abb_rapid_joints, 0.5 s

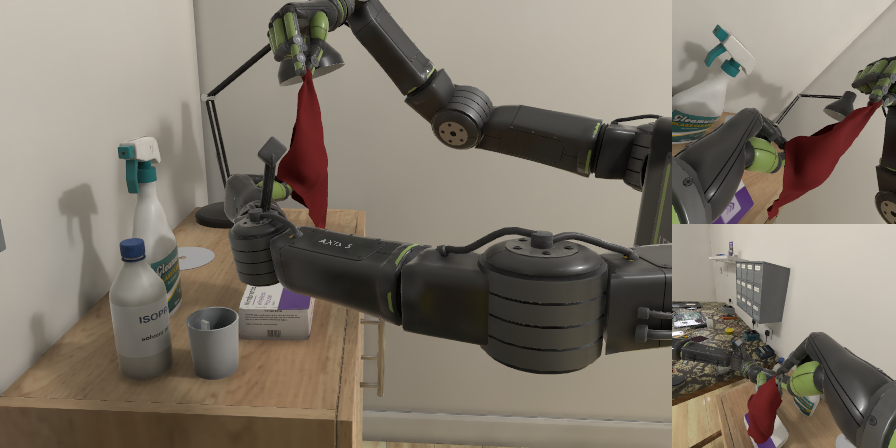R joints 95 27 -33 53 97 -88 -1, 585 -145 360, -9 60 -80, 74 58 35, 0, tips 13 41 124, 16 52 126, 7 45 63, -10 43 56, -22 42 51. L joints 88 14 -94 51 9 41 163, 613 -107 203, -41 -91 -6, -90 41 -12, 0, tips 14 -39 125, 17 -52 126, 6 -45 62, -10 -43 56, -22 -42 51. Torso joints 214. Camera 484 678 405, 6 -95 -32, -100 -7 0
T_ROB_R: MoveAbsJ [95.3,26.5,-32.7,53.3,96.5,-88.1,-0.9], vmax, fine, tool0;
T_ROB_R: g_MoveTo 0.0;
T_ROB_R: Set_thumb [12.9,40.9,124.3];
T_ROB_R: Set_index [16.4,52.2,125.8];
T_ROB_R: Set_middle [6.7,44.9,62.6];
T_ROB_R: Set_ring [-10.4,42.6,55.9];
T_ROB_R: Set_little [-21.9,42.2,50.9];
T_ROB_L: MoveAbsJ [88.1,13.6,-93.9,50.6,9.3,41.0,163.2], vmax, fine, tool0;
T_ROB_L: g_MoveTo 0.0;
T_ROB_L: Set_thumb [14.0,-38.7,125.1];
T_ROB_L: Set_index [16.6,-51.6,125.7];
T_ROB_L: Set_middle [6.3,-45.3,62.5];
T_ROB_L: Set_ring [-10.0,-43.1,55.9];
T_ROB_L: Set_little [-21.8,-41.7,50.7];
Set_torso [214.1];

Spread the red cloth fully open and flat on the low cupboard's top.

T_ROB_R: MoveAbsJ [90.9,36.5,-34.0,68.0,89.2,-79.1,6.1], vmax, fine, tool0;
T_ROB_R: Set_thumb [15.7,53.7,120.0];
T_ROB_R: Set_index [18.3,39.2,121.0];
T_ROB_R: Set_middle [6.7,44.6,62.7];
T_ROB_R: Set_ring [-10.6,42.9,55.7];
T_ROB_R: Set_little [-21.5,42.2,50.9];
T_ROB_L: MoveAbsJ [95.5,15.4,-97.3,54.8,2.9,33.9,158.8], vmax, fine, tool0;
T_ROB_L: g_MoveTo 0.6;
T_ROB_L: Set_thumb [16.5,-54.1,119.7];
T_ROB_L: Set_index [18.8,-38.2,120.4];
T_ROB_L: Set_middle [6.3,-44.6,62.7];
T_ROB_L: Set_ring [-10.1,-43.4,55.8];
T_ROB_L: Set_little [-21.2,-41.1,51.2];
Set_torso [210.7];
